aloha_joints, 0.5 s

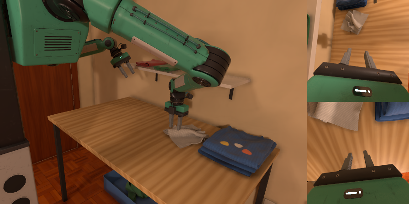R joints 54 44 -88 92 62 -69 50, 539 -252 150, 0 0 -100, 4 -100 0, 36. L joints 35 41 -44 113 60 -71 -49, 566 135 350, 29 -49 -82, -93 6 -37, 42. Torso joints 877. Base. Camera -224 -808 584, 69 65 -32, 69 -72 4
[0.610, 0.722, -0.768, 1.979, 1.050, -1.246, -0.858, 0.38, 0.946, 0.772, -1.534, 1.613, 1.082, -1.199, 0.881, 0.33, 0.877, 0.000, 0.000, 0.000]

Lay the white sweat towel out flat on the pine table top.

[0.476, 0.823, -0.675, 1.909, 1.508, -1.201, -1.140, 0.38, 0.894, 0.666, -1.490, 1.359, 1.109, -1.109, 0.890, 0.33, 0.877, 0.000, 0.000, 0.000]
